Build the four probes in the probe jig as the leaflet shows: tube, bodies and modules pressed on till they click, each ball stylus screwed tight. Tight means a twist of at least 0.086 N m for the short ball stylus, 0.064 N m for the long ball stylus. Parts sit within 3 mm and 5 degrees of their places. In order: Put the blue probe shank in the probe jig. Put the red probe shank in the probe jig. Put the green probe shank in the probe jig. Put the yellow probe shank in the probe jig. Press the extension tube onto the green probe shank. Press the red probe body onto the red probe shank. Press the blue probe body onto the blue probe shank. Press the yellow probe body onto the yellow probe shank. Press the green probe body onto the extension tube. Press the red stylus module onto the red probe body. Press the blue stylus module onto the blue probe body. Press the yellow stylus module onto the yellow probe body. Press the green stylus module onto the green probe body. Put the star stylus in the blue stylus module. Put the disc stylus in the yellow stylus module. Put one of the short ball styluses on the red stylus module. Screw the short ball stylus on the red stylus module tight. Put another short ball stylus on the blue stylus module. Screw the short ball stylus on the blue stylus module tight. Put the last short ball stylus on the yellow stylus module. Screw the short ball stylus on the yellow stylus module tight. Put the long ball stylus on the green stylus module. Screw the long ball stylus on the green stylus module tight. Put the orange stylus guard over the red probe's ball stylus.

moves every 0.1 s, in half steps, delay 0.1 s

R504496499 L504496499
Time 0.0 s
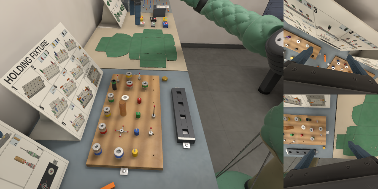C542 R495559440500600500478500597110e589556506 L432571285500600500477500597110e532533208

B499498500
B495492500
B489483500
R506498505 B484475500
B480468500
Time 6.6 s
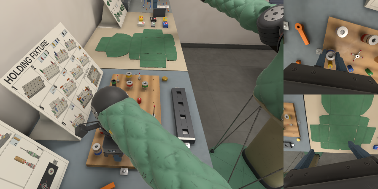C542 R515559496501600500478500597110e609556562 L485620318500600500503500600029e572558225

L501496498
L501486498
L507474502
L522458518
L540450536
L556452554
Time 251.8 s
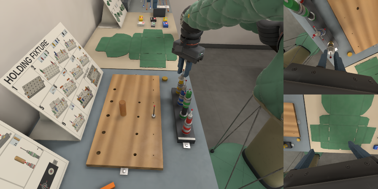C542 R515559496501600500478500597110e608557561 L545597394500600500434500575022e564490280

L504498499500500500487
hold
hold
hold
hold
L502502499
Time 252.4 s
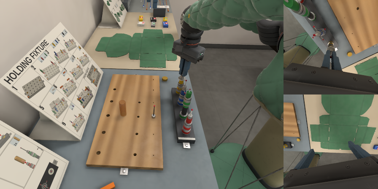C542 R515559496501600500478500597110e608557561 L545597394500600500434500575007e564490280

L502508499502510499500
L504506499500544500500e480534496
L503504497500578500500
L501506498500594500500e471556488
L501504498500600500500
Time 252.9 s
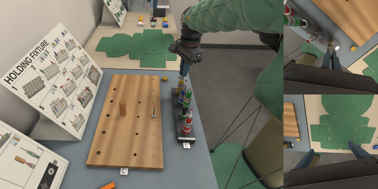C542 R515559496500600500478500597110e608557561 L545598394500600500467500594007e561495278

L502504499500600500500e474556491
L504506499500600500500
L501506498500598500500e479550494
L502506499500600500500
L502508499500600500500e480550496
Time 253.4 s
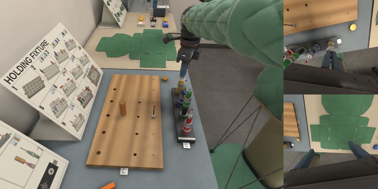C542 R515559496501600500478500597110e608556561 L545598394500600500553500585007e557507273

L504512499500598500500e480550498
L504514499500600500500e480550498
L504516499500602500500e480554498
L502520499500598500500e482552501
L502522499500600500500e483552499
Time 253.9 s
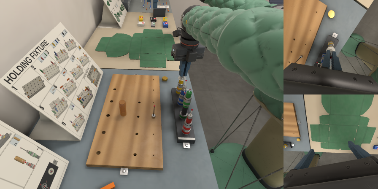C542 R515559496500600500478500597110e608556561 L545598394499600500599501510007e554516271

L504524499499598498500e484550501
L503528497499598498500e484552501
L504530499499600498500e484554501
L504532499499600498500e484554503
L504534499500598500500e486550502
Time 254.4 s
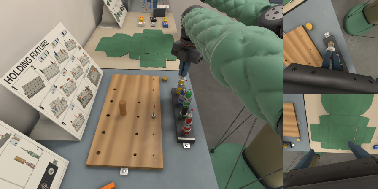C542 R515559496500600500478500597110e608556561 L545598394499600500570500429007e552524269

L504534499499600498500e486550502
L506534498499600498500e487550504
L506534498499602498500e488548502
L504534499499600498500e489546503
L503534497499600498500e489548503
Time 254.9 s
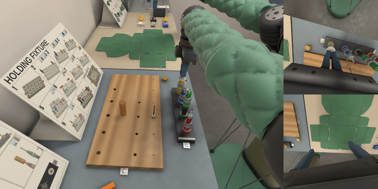C542 R515559496501600500478500597110e608557561 L545598394499600500489500401007e550531268

L503534497500602500500e490546501
L503534497500602500500e490544503
L503534497500600500500e491544505
L501530498500590500500e492538507
L502520499500558500500e493528504
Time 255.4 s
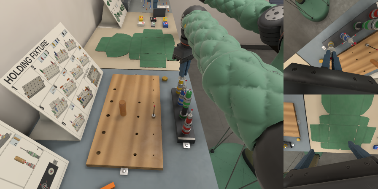C542 R515559496500600500478500597110e608557561 L545598394500600500415500447007e549536268

L502510499500522500500e495518504
L502504499e497508503
L502502499
L504508499
L504516499
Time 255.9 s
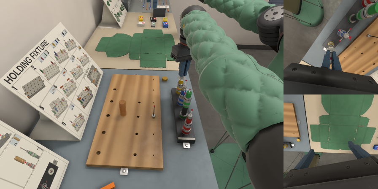C542 R515559496501600500478500597110e608557561 L545598394500600500408500461007e549538268

hold
L504514499
L502506499
L502496499
hold
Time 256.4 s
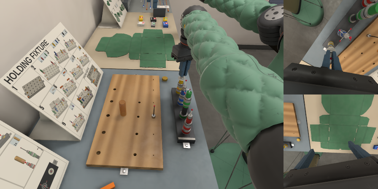C542 R515559496501600500478500597110e608556561 L545598394500600500408500461007e549538268

hold
L505496496
hold
hold
hold
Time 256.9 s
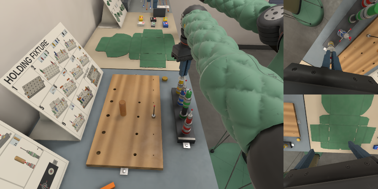C542 R515558496500600500478500597110e609556561 L545598394500600500408500461007e549537268

L502500499
L502500499
hold
hold
L501498498500500500519
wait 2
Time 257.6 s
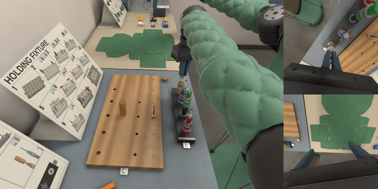C542 R515558496501600500478500597110e609556561 L545598394500600500408500461007e549538268

hold
L504494499
L504484499
L502470499
L498452494500494500500
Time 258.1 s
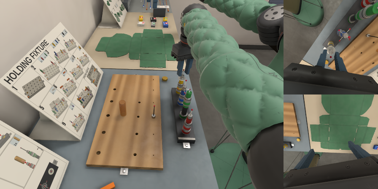C542 R515559496501600500478500597110e609556561 L545596394500600500408500461026e549537268

L495442489500484500500e508468498
L488454481500456500500e512466490
L481470472500428500500e513474481
L475486466500408500500e514478479
L472494464500400500500e514478479
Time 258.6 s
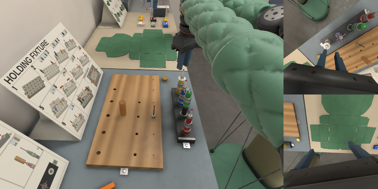C542 R515559496501600500478500597110e608557561 L541586389500600500430500429026e552529264

L475500466500398500500e513480481
L476502468501394502500e512484484
L476506468501394502500e512482486
L476508468500396500500e512482486
L475510466500394500500e511484488
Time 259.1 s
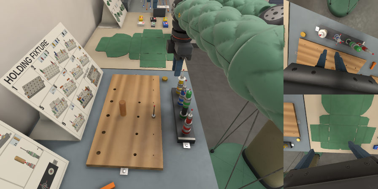C542 R515559496501600500478500597110e609556562 L534587381500600500517500401026e557522257

L475512466500394500500e510486491
L476512468500396500500e510486491
L477514467500394500500e508488493
L477516467500394500500e508488493
L475516466500396500500e507488496
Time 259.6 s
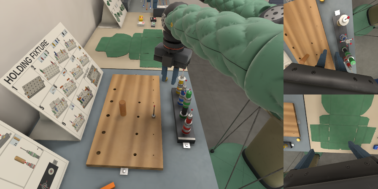C542 R515559496501600500478500597110e609556562 L527591372500600500591500459026e562517253

L473520466500396500500e505490496
L472522464500394500500e506490498
L474524464500398500500e504492499
L477526465500408500500e502498499
L478530469500422500500e498504501
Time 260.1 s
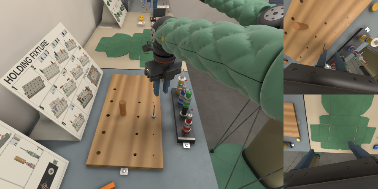C542 R515559496501600500478500597110e609556562 L519598364500600500587500549026e565512250

L479532473500440500500
L487524483501470502500
L495518491
hold
L503500497500500500500
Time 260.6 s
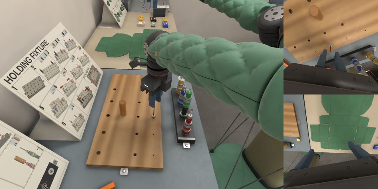C542 R515559496501600500478500597110e609556562 L515605359500600500564500577026e566513248

hold
hold
L502506499
L502516499
L502530499
L501540498e481526514
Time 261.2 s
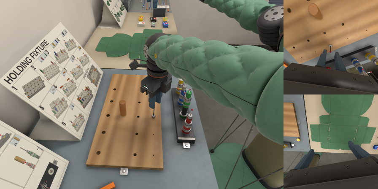C542 R515559496501600500478500597110e609556562 L515607359500600500564500577026e565515248

L501548498e480526517
L499548498
L502546499
L502538499
L502524499
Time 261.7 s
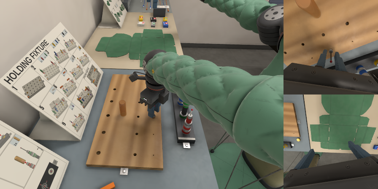C542 R515559496501600500478500597110e609556562 L515619359500600500564500577026e562521249

L502514499
L504504499
L503500497
hold
hold
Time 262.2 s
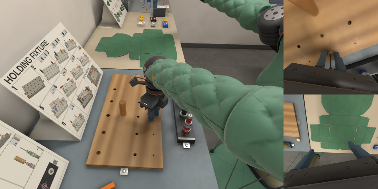C542 R515559496501600500478500597110e609556562 L515623359500600500564500577026e561523249

L502498499500500500474
hold
hold
hold
L503494497
L503484497
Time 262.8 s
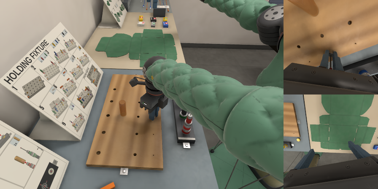C542 R515559496501600500478500597110e609556562 L514624359500600500564500577014e561523250

L504468499e500488508
L506442500500494500500e506472506
L513420500500484500500e513460502
L527402498500456500500e523444499
L539400498500428500500e530432501
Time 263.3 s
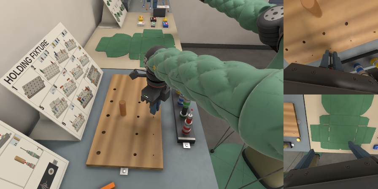C542 R515559496501600500478500597110e609556562 L516613359500600500560500580014e564516249

L546410499500408500500e531428507
L548430498499398498500e531430512
L549444497499392498500e532430515
L547454498500392500500e532434517
L550462499500392500500e533434519
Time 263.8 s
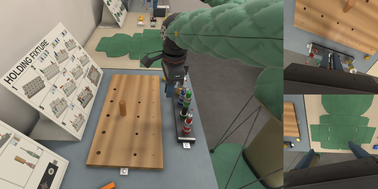C542 R515559496501600500478500597110e609556562 L527592359500600500482500598014e575495249

L550470499500394500500e534434523
L547478498500402500500e531440526
L546484499500410500500e529446527
L539494498502430499500e520460525
L531504499502452499500
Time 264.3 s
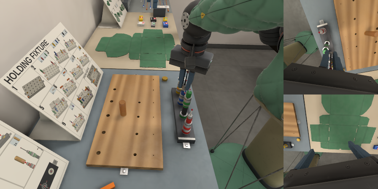C542 R515559496501600500478500597110e609556562 L539585359500600500410500544014e586477254

L518506499500474500500
L510506497
hold
hold
hold
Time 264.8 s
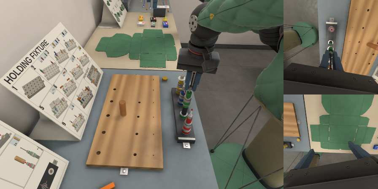C542 R515559496501600500478500597110e608557561 L543587359500600500403500522014e589473256

hold
hold
L502502501
L502506501
L504508499
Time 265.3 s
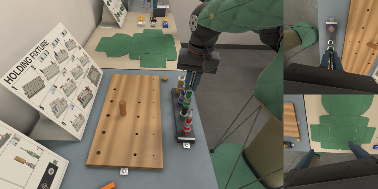C542 R515559496501600500478500597110e609556561 L543587359500600500403500523014e588473256

L503508497
L503510497
L502510499500506500500
L502504499500546500500
L504504499500588500500e467556473
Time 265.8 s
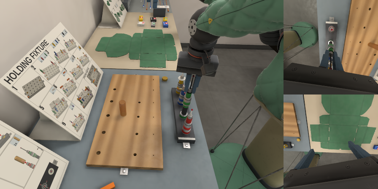C542 R515558496500600500478500597110e609556561 L543590359500600500403500524014e587474256

L503504497500612500500e465566467
L503504497500614500500e466564471
L504504499500616500500
L504504499500614500500e468564476
L504504499500616500500e469560482
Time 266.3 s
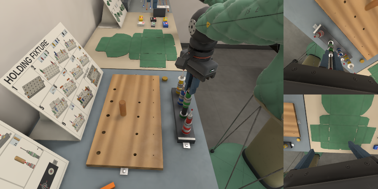C542 R515559496501600500478500597110e608556561 L543590359500600500461500592014e581488247

L503504497500614500500
L501504498500614500500e473558485
L501504498500616500500
L504504499500616500500e476554491
L503504497500616500500
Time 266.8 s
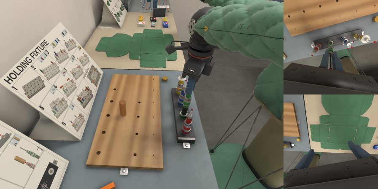C542 R515559496501600500478500597110e609556562 L543590359500600500559500581014e576501241

L501504498498616501500e477550494
L501504498498616501500e478548496
L504504499500616500500e479546500
L502504499500618500500
L501504498500616500500e481546500
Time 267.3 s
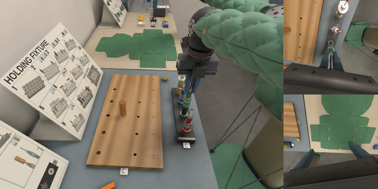C542 R515559496501600500478500597110e609556562 L543590359500600500599500490014e573513238

L501504498500614500500
L502504499500616500500e483544499
L502504499500614500500
L502504499501614502500e485540500
L503504497501616502500
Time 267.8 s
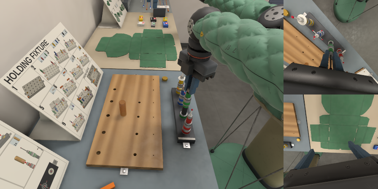C542 R515559496501600500478500597110e609557561 L543590359500600500541500409014e570523236

L504504499501618502500e486538502
L502504499500616500500
L502504499500616500500e485538507
L502504499500608500500
L502504499500570500500
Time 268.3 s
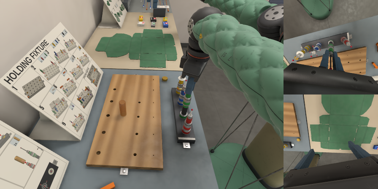C542 R515559496501600500478500597110e609556562 L543590359500600500442500419014e568531235

hold
hold
hold
L503504497501502502510
L503504497501502502508
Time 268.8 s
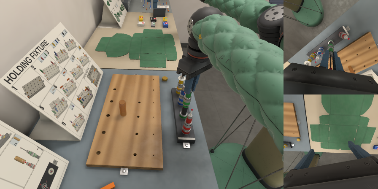C542 R515559496501600500478500597110e609556562 L543590359500600500420500440014e567534235

L502504499500500500500
L502498499
L504494499500476500500e498490507
L505494496501432502500
L503494497501400502500e502474508
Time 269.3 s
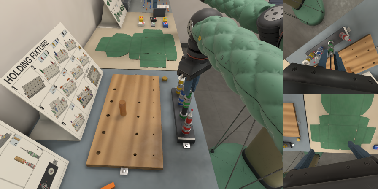C542 R515559496501600500478500597110e609556562 L543590359500600500428500430022e568533235

L504494499500390500500
L502494499500386500500e501470510
L502498499500388500500
L501496498500388500500e503470510
L503498497502388499500
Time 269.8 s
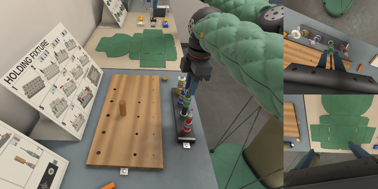C542 R515559496501600500478500597110e609556562 L543590359500600500521500402022e569525236

L504496499500386500500e505466509
L504498499500386500500
L502496499500390500500e502470514
L501498498500388500500
L501496498500386500500e505464515
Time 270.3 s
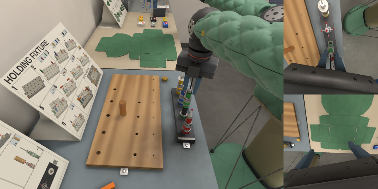C542 R515559496501600500478500597110e609556562 L543590359500600500595500468022e572516237

L504498499500388500500
L504496499500384500500e506460519
L502496499500382500500
L502496499500382500500e508458520
L502498499500384500500
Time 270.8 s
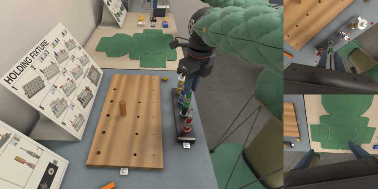C542 R515559496501600500478500597110e609556562 L543590359500600500574500567022e575505240

L503498497500382500500e509456524
L503496497501384502500
L504496499501384502500e511452530
L502498499500384500500
L502496499500382500500e514450538
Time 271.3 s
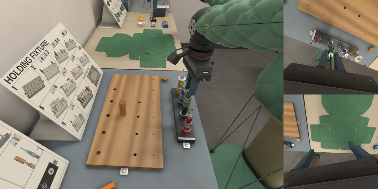C542 R515559496501600500478500597110e609556562 L543590359500600500476500597022e580491245

L501496498502384499500e518446538
L503496497500382500500
L504496499500384500500e516446547
L504498499501386502500
L501498498501428502500
